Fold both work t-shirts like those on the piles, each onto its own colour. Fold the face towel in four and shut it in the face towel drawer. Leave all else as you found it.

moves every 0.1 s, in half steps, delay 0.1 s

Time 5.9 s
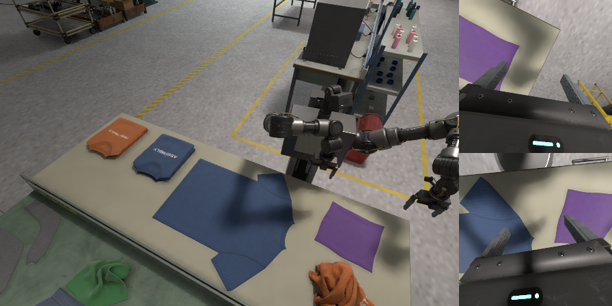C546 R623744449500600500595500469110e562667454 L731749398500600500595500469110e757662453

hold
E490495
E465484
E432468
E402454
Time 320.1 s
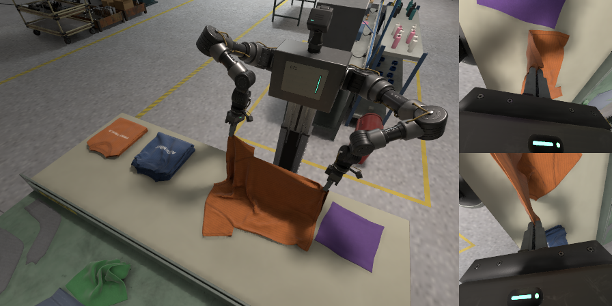C546 R509708484480597484445475420003e483606525 L622737421477596486448476418002e691639425

R511528526498498501500 L512526523498498501500
R506516515 L507514512
L503504505
hold
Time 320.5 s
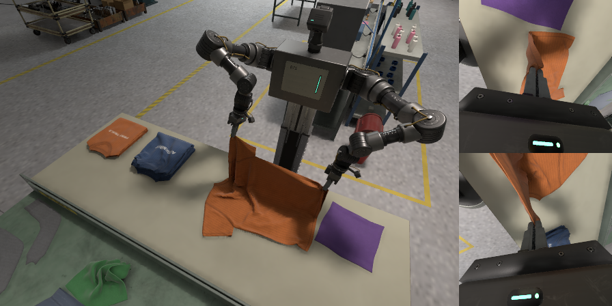C546 R511712488480596483446475420003e482609523 L624741424477596485448475418002e692642425

hold
L500500500
hold
hold
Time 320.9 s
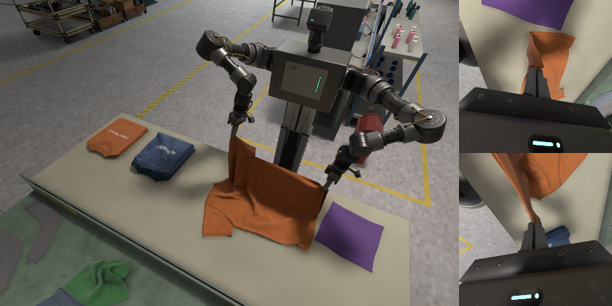C546 R511712488480596483446475420003e482609523 L624741424477596485448475418002e692642425

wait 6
R499506512 L500508509
R500514525 L500516521500498500500
R497526538502498499500 L499526532501496502500
R496532548504496500500 L498532539503496501500
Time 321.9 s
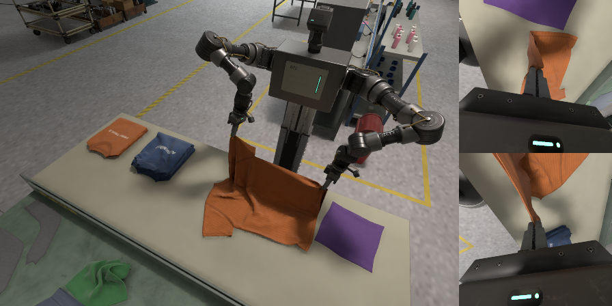C546 R511714492480597483446475420003e481611524 L623743428477596485449475418002e691644425

R496536552506496499500 L499538546502496499500
R499536553 L498540548502496499500
R502538551505498497500e476548506 L501540549504496500500e491548500
R503540548505498497500e476552506 L505538547504496500500
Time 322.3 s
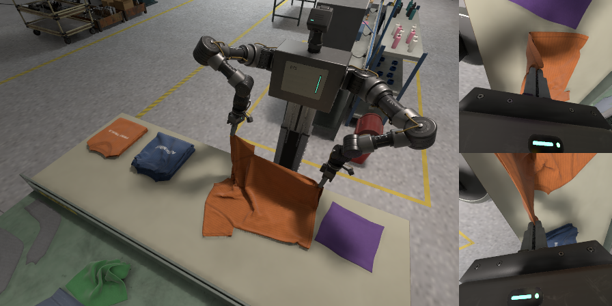C546 R510723503482597487447479418003e477618525 L624752438478597487452477415002e688652424

R506542546506496499500 L510538544504496498500
R508542545506496499500 L512538544504496498500
R511540546506496499500 L514538543504496500500
R513542545507498496500 L515538542504498500500
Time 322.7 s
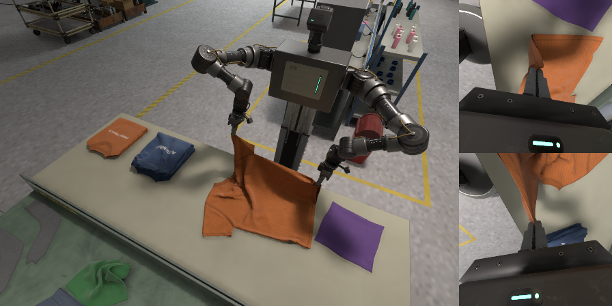C546 R512730511483598490449482416003e475627524 L625759446479597488454479414002e687660425

R513542545507498496500 L518538543504498498500
R513546545507498496500 L516538543505498497500
R514546543507496496500 L514538543507498496500
R514546540509496495500 L515538542507498496500
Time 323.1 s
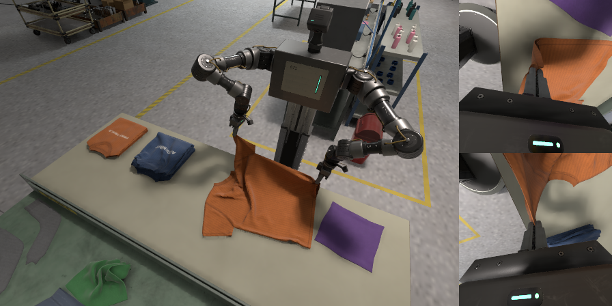C546 R515740520486599494450488414003e474638523 L629767454480598491454483413002e686667426

R516548539510498497500 L520538542507498496500
R513548538510498497500 L522538541508498498500
R512538532507498496500e500540500 L518530534506498499500e517536516
R510528524505498497500 L513522525504500498500e516530514
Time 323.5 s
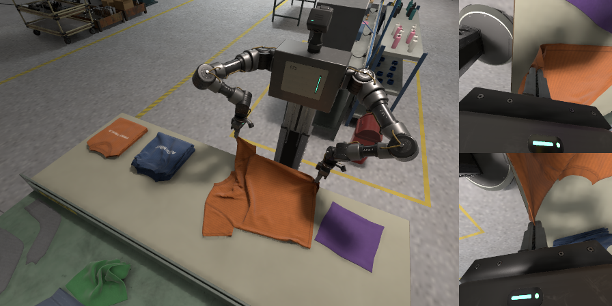C546 R517749527488599500451495413003e474648522 L632774462482598496455488411002e688675429

R507514512 L507510514502500499500
R503506505502500499500
hold
hold
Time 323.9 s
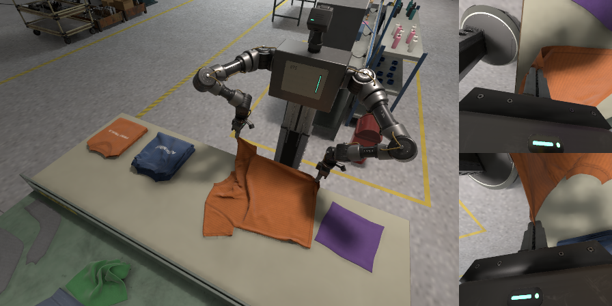C546 R518751529489599502452496413003e474650522 L633776464483598497455489411002e690677430

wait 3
R499498498 L499498498
R497490490 L497492490
R494478480498500501500 L495482482
R491464466496500502500 L490472469498502501500
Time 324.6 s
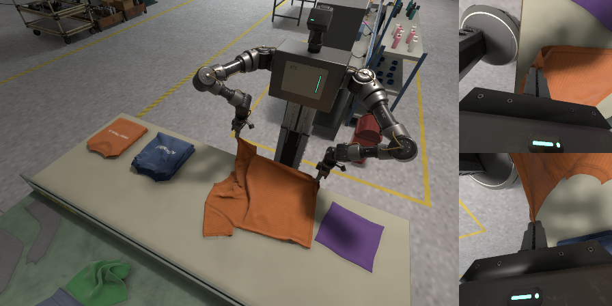C546 R518749527489599501452496413003e474647522 L633775463483598497455489411002e690675429

R488456456496502502500 L486466460
R486452448495502503500 L484460457496502500500
R484452449 L484458457496502500500
R483450450496502502500 L482456457496504500500
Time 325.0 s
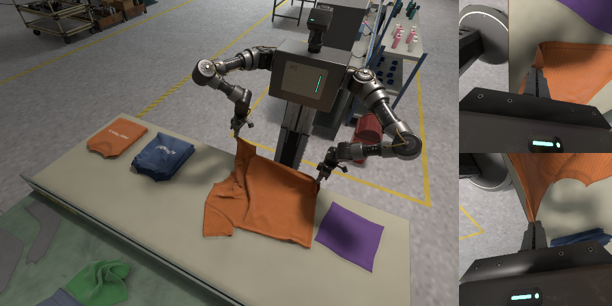C546 R515741519487599499451492413003e474637523 L630768455482598495454487412002e689668427

R479448452495502503500 L479454457
R479448452494502501500e500444518 L477454456498502501500
R479450452496502502500 L479454457498502501500
R477450453496502502500 L479456457496502502500
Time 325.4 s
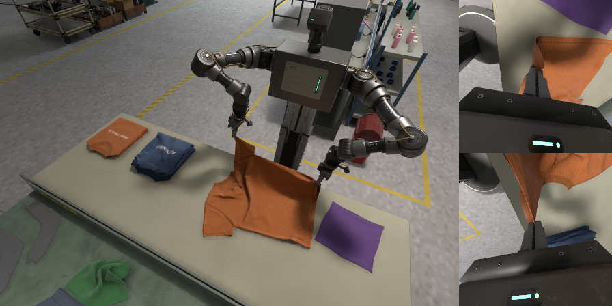C546 R511731509486599496450489414003e474626526 L626758446481598494452485414002e688660425

R477448453496502502500 L482454457496502500500e492460493
R475448452496502502500 L479454457496502500500e491456491
R476450454496502502500 L478452458496504500500e488460495
R477450456494502501500 L476454459e490460494
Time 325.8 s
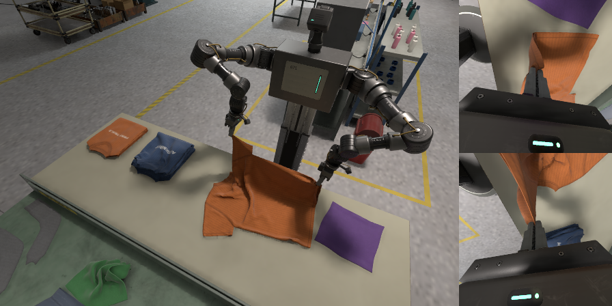C546 R506719498485599493449486415003e474618530 L621748436480598491450482415002e687652424

R478448458 L476454459498502501500
R475446457496502502500 L476452459496502502500
R474446459 L474452459496502502500
R470446461496504502500 L470452461
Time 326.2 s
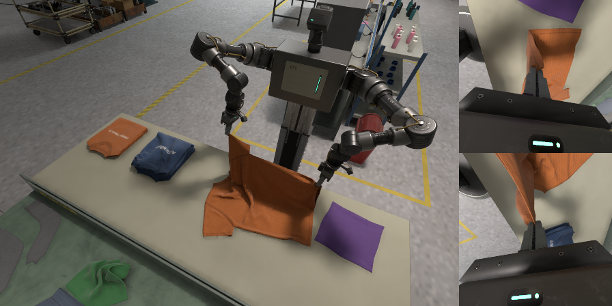C546 R502710490484598491448484416003e475611533 L617740429479597490449480416002e685645423

R470450464 L469452462497502499500
R465450464496502502500 L465448464496504500500
R462450463496502502500 L463446465
R462448463 L461446464496502502500
